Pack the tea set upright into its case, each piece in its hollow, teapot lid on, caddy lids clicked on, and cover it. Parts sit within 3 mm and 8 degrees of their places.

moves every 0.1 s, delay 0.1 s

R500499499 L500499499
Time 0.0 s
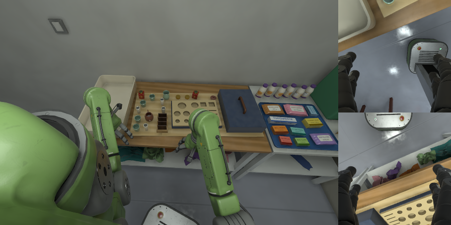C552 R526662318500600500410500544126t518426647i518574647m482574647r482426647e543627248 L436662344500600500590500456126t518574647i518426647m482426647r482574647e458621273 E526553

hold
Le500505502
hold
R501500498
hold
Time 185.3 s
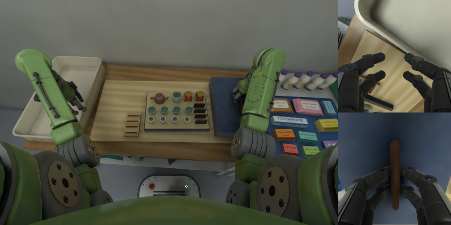C562 R585654353500600500400500502000t518494647i518507647m482508647r482493647e561609282 L399645338500600500450500587032t518524646i518476646m482476647r482524646e435607274 E500562

R492448498500499500500m500495497
R476459498500493500500
R460475498499486500500
R452488498499477501500
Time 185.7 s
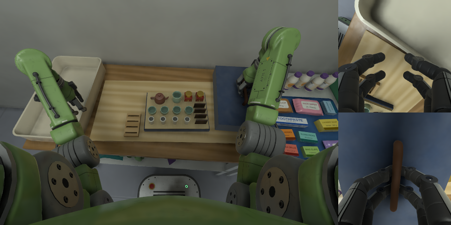C562 R579637353500600500400500496000t518496647i518508647m482506646r482494646e557599282 L399645338500600500450500587032t518524646i518476646m482476647r482524646e435607274 E500562

R451495497499469501500
R453499496499465501500
R455499496499464501500
R455498497500464501500
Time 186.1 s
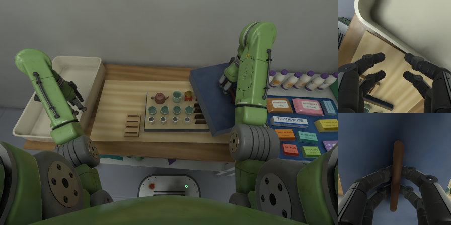C562 R559635352500600499412500453000t518496647i518508647m482506646r482494646e551597279 L399645338500600500450500587032t518524646i518476646m482476647r482524646e435607274 E500562

R455498497500465501500
R455498497500465502500
R455498497500465502500
R455499497500465502500e486501504 Le500499501
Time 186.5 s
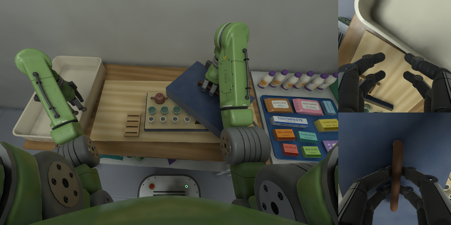C562 R540635351500600499447499415000t518496647i518508647m482506646r482494646e545597279 L399645338500600500450500587032t518524646i518476646m482476647r482524646e435607274 E500562

R454499497500465501500
R452498497500467501500
R452498496500471502500
R461498496500482502500
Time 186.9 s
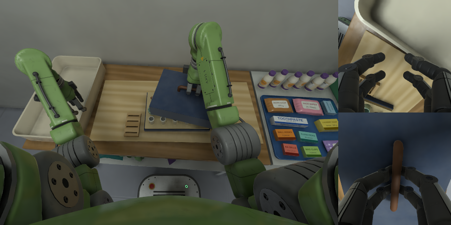C562 R520635351500600498493498400000t518496647i518508647m482506646r482494646e539596281 L399645338500600500450500587032t518524646i518476646m482476647r482524646e435607274 E500562

R472498497500492501500
R486498499
hold
hold
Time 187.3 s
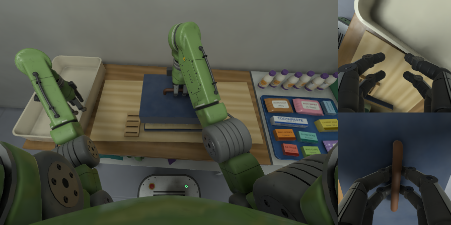C562 R510635350499600497505497400000t518496647i518508647m482506646r482494646e536596283 L399645338500600500450500587032t518524646i518476646m482476647r482524646e435607274 E500562

R502499498501500501500
hold
hold
R502501502496499501500
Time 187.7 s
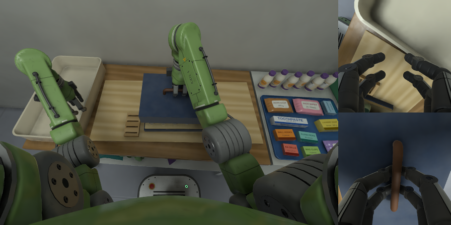C562 R509635350498600498506498400000t518496647i518508647m482506646r482494646e536596282 L399645338500600500450500587032t518524646i518476646m482476647r482524646e435607274 E500562

R504506504493498501500
R504513503495498501500
R502518500
R502520499
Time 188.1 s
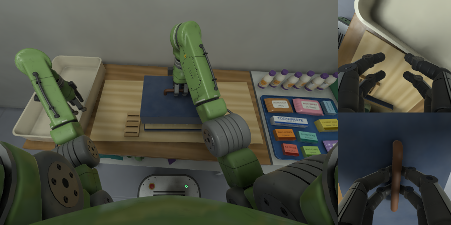C562 R510639351498600491508491401000t518496647i518508647m482506646r482494646e536597285 L399645338500600500450500587032t518524646i518476646m482476647r482524646e435607273 E500562

R501520498
R501518498e501508499
R501514499
R501510500
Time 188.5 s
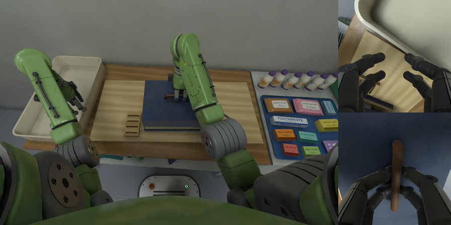C562 R511649351498600491508492401000t518496647i518508647m482506646r482494646e536602285 L399646338500600500450500587032t518524646i518476646m482476647r482524646e435607274 E500562

R501508499
R500504498
R499502497
R498502495501500499500
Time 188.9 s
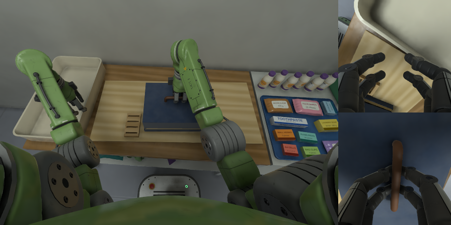C562 R510652351497600492508492401000t518496647i518508647m482506646r482494646e536604284 L399646338500600500450500587032t518524646i518476646m482476647r482524646e435607273 E500562

R498501495502500499500
R498501495502500499500
R499501496502500499500
R500502498
